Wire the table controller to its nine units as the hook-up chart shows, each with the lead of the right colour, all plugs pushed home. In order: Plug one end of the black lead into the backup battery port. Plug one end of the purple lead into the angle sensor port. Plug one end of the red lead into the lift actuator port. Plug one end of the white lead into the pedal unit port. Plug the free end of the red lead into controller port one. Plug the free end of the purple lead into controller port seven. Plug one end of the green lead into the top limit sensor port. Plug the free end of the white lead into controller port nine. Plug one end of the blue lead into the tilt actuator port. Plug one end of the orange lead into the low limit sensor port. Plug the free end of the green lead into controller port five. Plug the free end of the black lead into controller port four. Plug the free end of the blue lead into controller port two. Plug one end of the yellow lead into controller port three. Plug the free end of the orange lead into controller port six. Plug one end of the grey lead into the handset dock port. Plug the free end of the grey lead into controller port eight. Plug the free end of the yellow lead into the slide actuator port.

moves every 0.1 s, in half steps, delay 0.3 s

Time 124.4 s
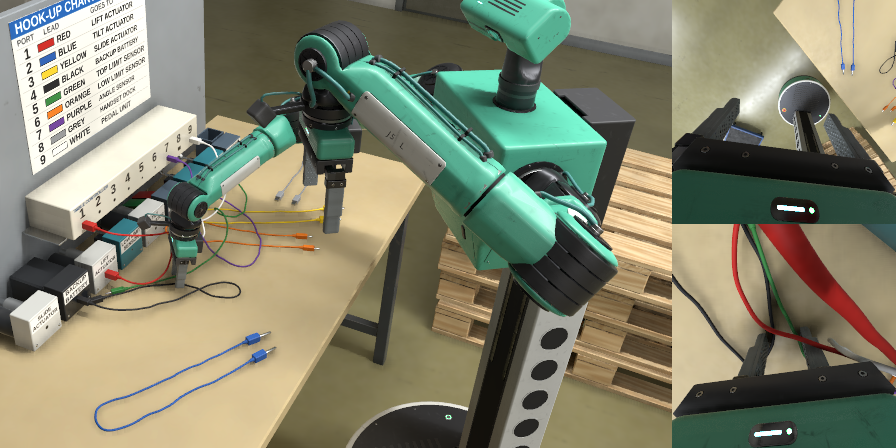C534 R426793611486599495467500595032e493717683 L505646474500600500473500596110e578633433

hold
hold
hold
hold
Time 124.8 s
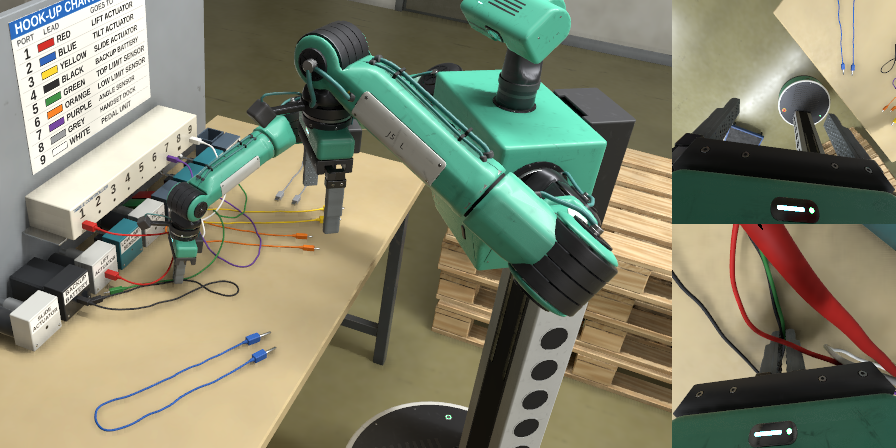C534 R426793611486599495468500595006e493717683 L505646474500600500473500596110e578633433

hold
hold
hold
hold
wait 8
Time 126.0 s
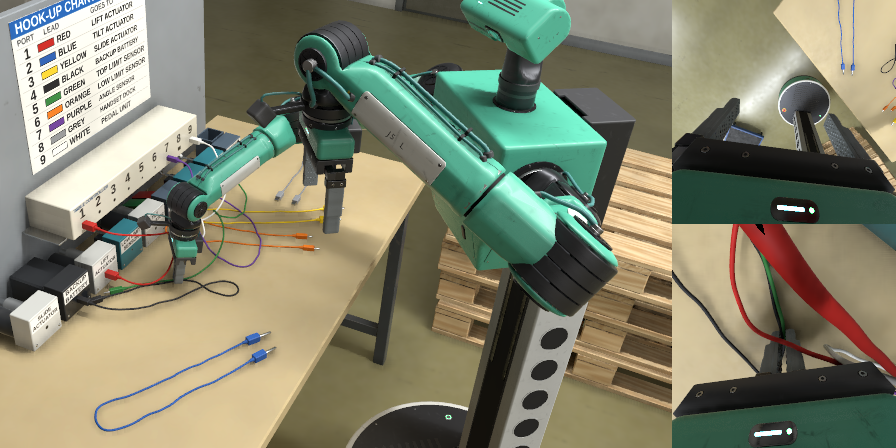C534 R426793611486599495468500595006e493717683 L505646474500600500473500596110e578633433

hold
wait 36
R515494494500502500500
R530488486500506500500
R539486478500512500500
